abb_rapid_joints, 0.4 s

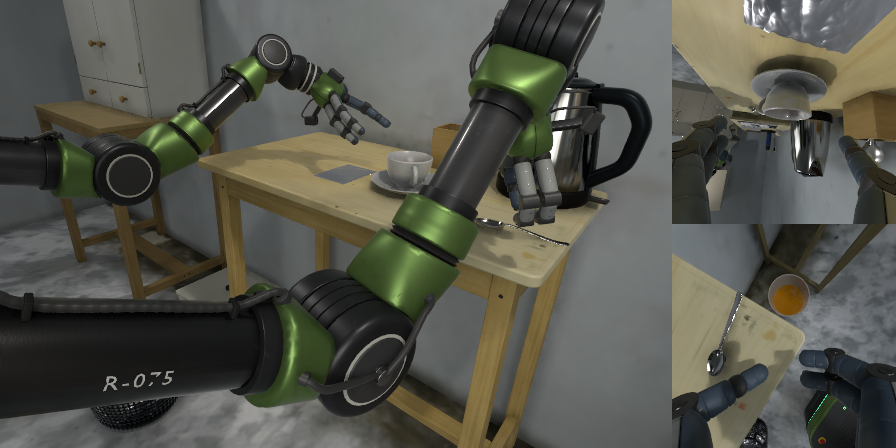R joints 14 60 86 -156 108 -39, 720 -357 818, 12 -17 -98, -81 -58 0, 29, tips 0 -24 130, 12 23 130, -12 23 130. L joints -5 67 57 29 -64 -138, 855 -5 863, 17 -83 -53, 98 20 0, 121, tips 0 70 145, 12 -69 147, -12 -69 147. Torso joints 194. Camera 181 -494 1030, 69 59 -42, 65 -76 2
T_ROB_R: MoveAbsJ [14.2,59.7,85.7,-155.7,108.0,-38.9], vmax, fine, tool0;
T_ROB_R: g_MoveTo 29.2;
T_ROB_R: Set_thumb [0.0,-23.8,129.6];
T_ROB_R: Set_index [11.5,22.5,130.4];
T_ROB_R: Set_middle [-11.5,22.5,130.4];
T_ROB_L: MoveAbsJ [-4.7,67.3,56.6,29.4,-64.1,-138.4], vmax, fine, tool0;
T_ROB_L: g_MoveTo 121.4;
T_ROB_L: Set_thumb [0.0,69.9,145.5];
T_ROB_L: Set_index [11.5,-68.7,146.9];
T_ROB_L: Set_middle [-11.5,-68.7,146.9];
Set_torso [193.7];

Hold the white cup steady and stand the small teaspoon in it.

T_ROB_R: MoveAbsJ [13.8,63.6,74.1,-155.5,101.1,-46.0], vmax, fine, tool0;
T_ROB_R: Set_thumb [0.0,-24.0,129.7];
T_ROB_R: Set_index [11.5,22.9,131.1];
T_ROB_R: Set_middle [-11.5,22.9,131.1];
T_ROB_L: MoveAbsJ [-6.3,68.6,47.4,32.7,-57.1,-143.8], vmax, fine, tool0;
T_ROB_L: g_MoveTo 121.3;
T_ROB_L: Set_thumb [0.0,69.9,146.1];
T_ROB_L: Set_index [11.5,-69.0,146.8];
T_ROB_L: Set_middle [-11.5,-69.0,146.8];
